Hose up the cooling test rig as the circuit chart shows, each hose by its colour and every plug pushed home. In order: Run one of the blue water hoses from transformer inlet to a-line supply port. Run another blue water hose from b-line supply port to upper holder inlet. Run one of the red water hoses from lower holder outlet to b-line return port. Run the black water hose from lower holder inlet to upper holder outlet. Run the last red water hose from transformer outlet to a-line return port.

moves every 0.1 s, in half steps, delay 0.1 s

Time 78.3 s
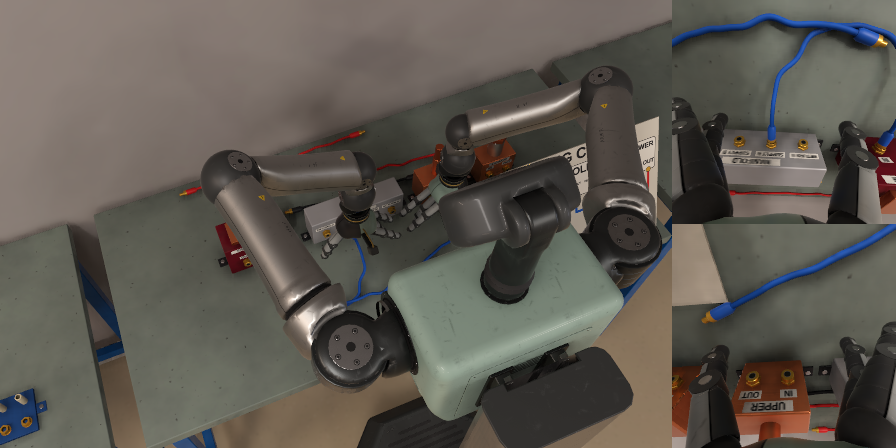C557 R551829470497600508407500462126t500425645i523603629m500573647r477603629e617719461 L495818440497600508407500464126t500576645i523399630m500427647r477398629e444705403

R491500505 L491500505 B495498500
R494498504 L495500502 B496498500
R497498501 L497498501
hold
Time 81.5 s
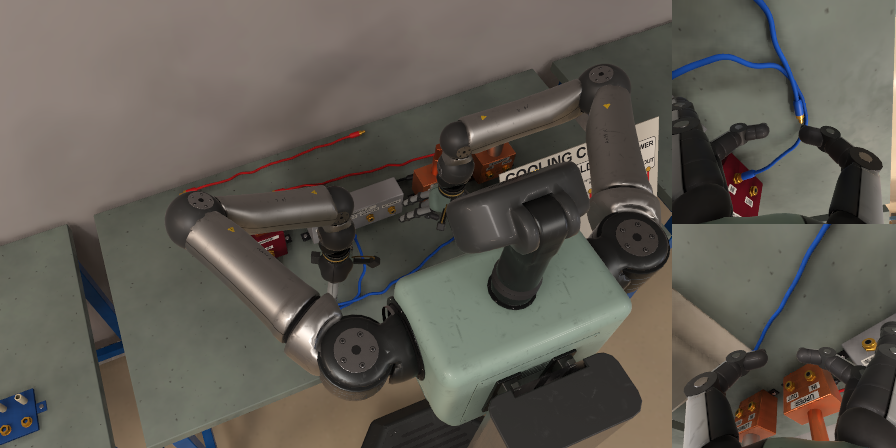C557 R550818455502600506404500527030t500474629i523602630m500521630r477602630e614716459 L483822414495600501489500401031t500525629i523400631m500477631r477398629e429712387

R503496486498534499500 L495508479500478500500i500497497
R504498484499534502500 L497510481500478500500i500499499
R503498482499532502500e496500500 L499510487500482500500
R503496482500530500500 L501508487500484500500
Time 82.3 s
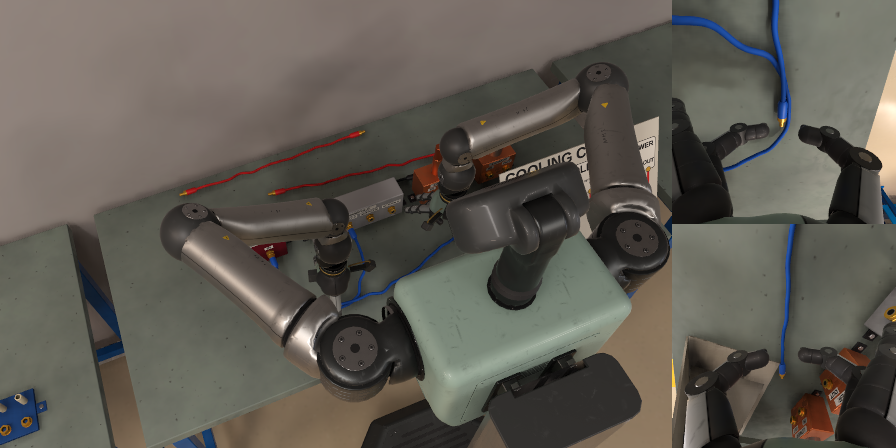C557 R551818449504600504425500567030t500475629i523603629m500522630r477603629e613715460 L481826408495600499516500401030t500525629i523397629m500477631r477398629e426717385

R501500496500502500500 L501500496
R501500496
hold
hold
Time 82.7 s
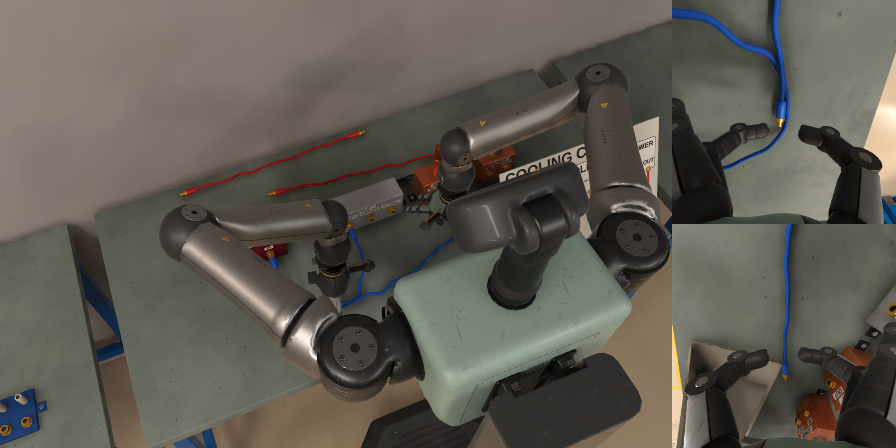C557 R551818448504600504428500569029t500475629i523603629m500522630r477603629e613716460 L481826408495600499518500402030t500525629i523397629m500477631r477398629e426717385

hold
hold
hold
R503498499 L503498499
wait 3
L501506498
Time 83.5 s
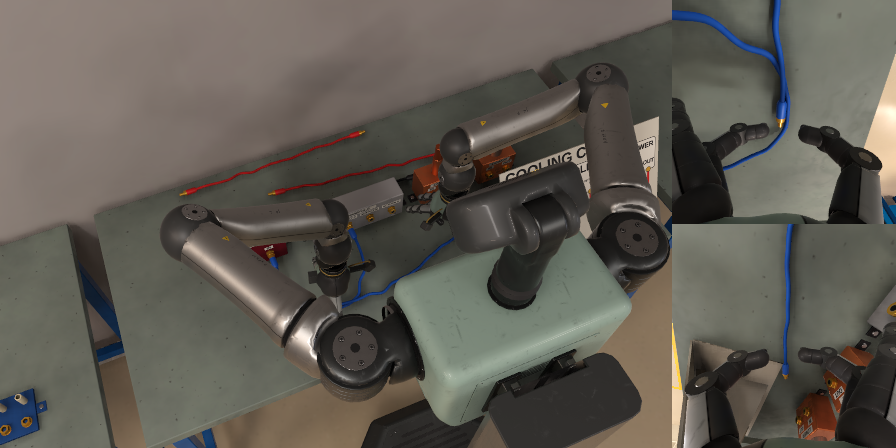C557 R551818448504600504427500569029t500475629i523603629m500522630r477603629e613716460 L481826408495600499518500402030t500525629i523397629m500477631r477398629e426717385

L500514500500502500500
L502520501
L501522503501502498500
L499522504
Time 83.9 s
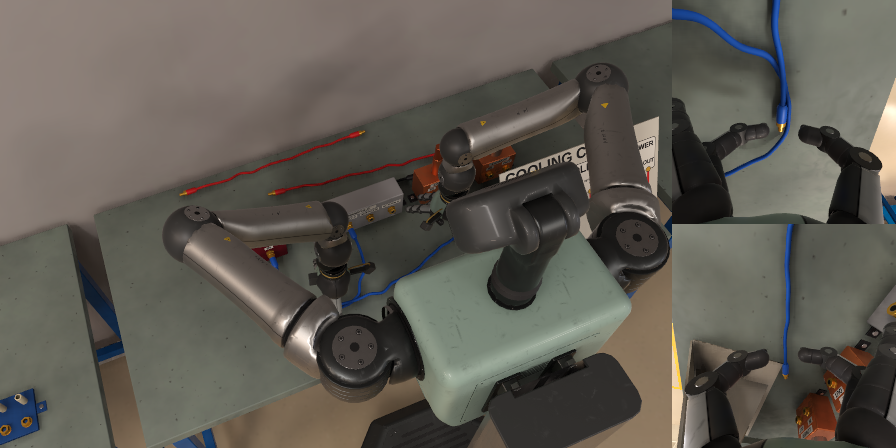C557 R551818448504600504427500569029t500475629i523603629m500522630r477603629e613716460 L481830408495600499517499401030t500525629i523397629m500477631r477398629e427719385

L497524501503502499500
L498520499e496524494
L498516499500502500500e495530491
L500506500
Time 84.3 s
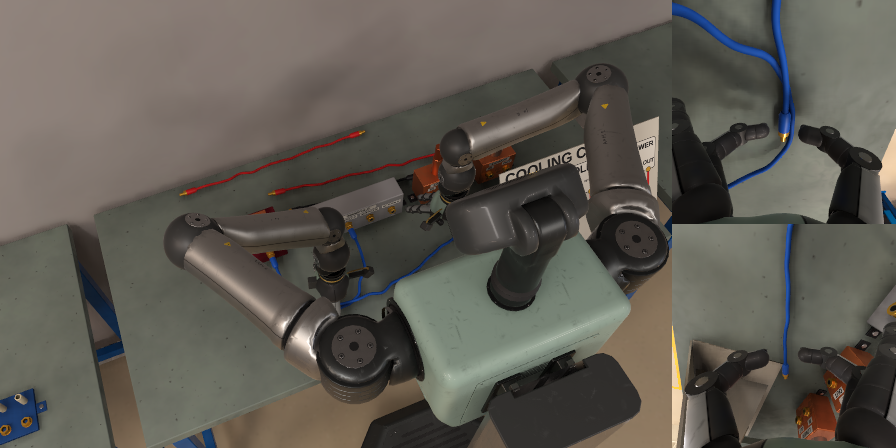C557 R551818448504600504427500569029t500475629i523603629m500522630r477603629e613716459 L480835409496600499516500401030t500525629i523397629m500477631r477398629e426723385

hold
R503502497
hold
hold
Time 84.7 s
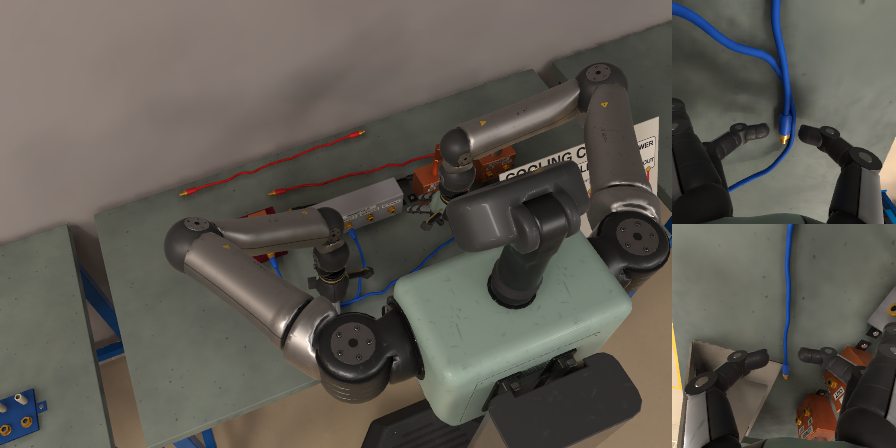C557 R551818448504600504427500569030t500475629i523603629m500522630r477603629e613716460 L480836409496600499515500401030t500525629i523397629m500477631r477398629e426726384

L501502498
L503506497
L503508497
L501506498
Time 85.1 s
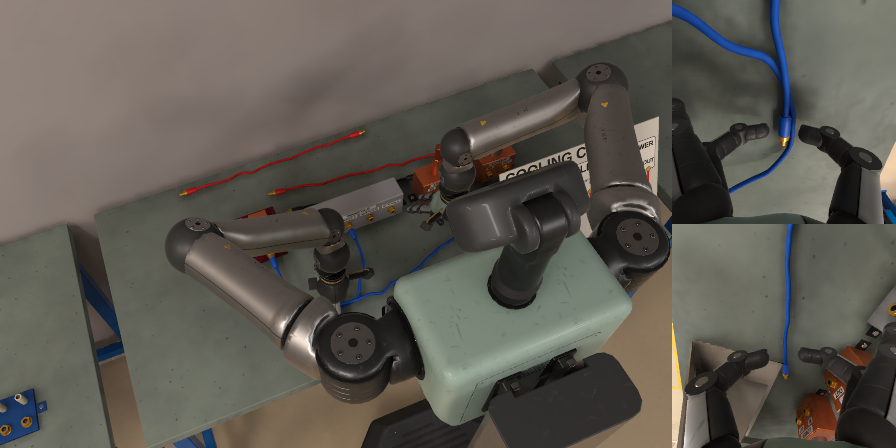C557 R551818448504600504427500569030t500475629i523603629m500522630r477603629e613716460 L481837409496600499515500401030t500525629i523397629m500477631r477398629e426726384

L500506500
L502508501
L503508499
L503508499
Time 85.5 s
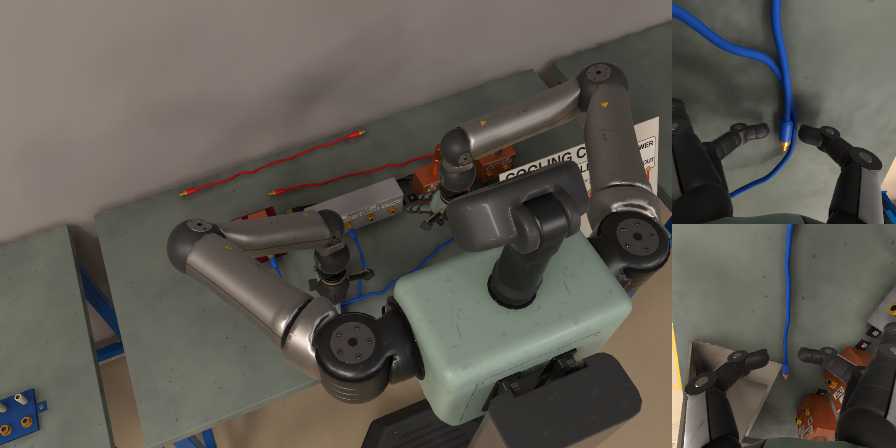C557 R551818448504600504427500569030t500475629i523603629m500522630r477603629e613715460 L481839409496600499515500401030t500525629i523397629m500477631r477398629e426727384

L503508499
L501510496
L501508496
L501506498
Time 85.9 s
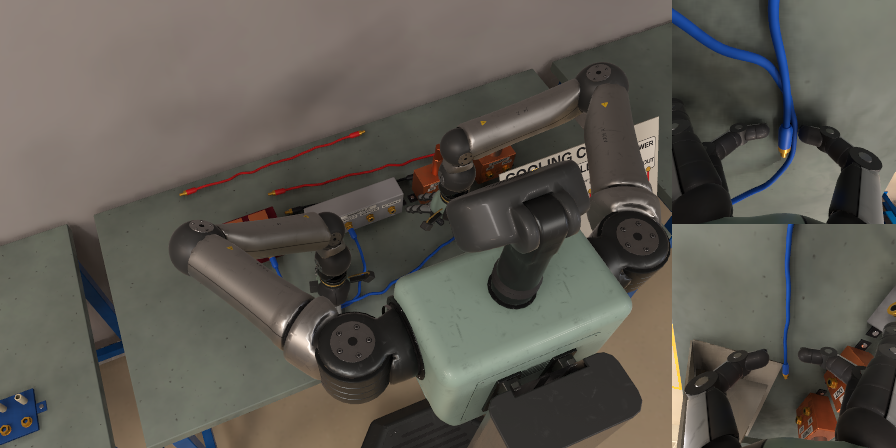C557 R551818448504600504427500569030t500475629i523603629m500522630r477603629e613715460 L481841409496600499515500401030t500524629i523397629m500477630r477398629e427729385

L501498498
hold
hold
hold
